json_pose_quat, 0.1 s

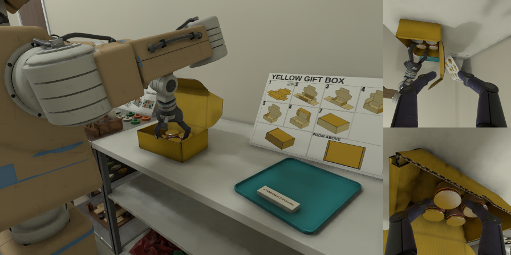R 455 -34 852, 29 18 -94, -51 86 0, 68, tips 0 -41 146, 0 43 146. L 564 216 1014, 15 -85 -51, 98 21 -6, 43, tips 0 30 146, 0 -30 147. Base. Camera -102 -608 1178, 71 62 -33, 65 -76 -3
{"right": {"position": [0.455, -0.034, 0.852], "rotation": [0.168, -0.262, 0.949, 0.046], "gripper": 0.068, "thumb": [0.000, -0.041, 0.146], "index": [0.000, 0.043, 0.146]}, "left": {"position": [0.564, 0.216, 1.014], "rotation": [0.368, 0.534, 0.685, -0.332], "gripper": 0.043, "thumb": [0.000, 0.030, 0.146], "index": [0.000, -0.030, 0.147]}, "base": [0.000, 0.000, 0.000]}

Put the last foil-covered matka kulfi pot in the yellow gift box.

{"right": {"position": [0.455, -0.037, 0.894], "rotation": [0.167, -0.262, 0.949, 0.046], "gripper": 0.066, "thumb": [0.000, -0.042, 0.146], "index": [0.000, 0.042, 0.146]}}
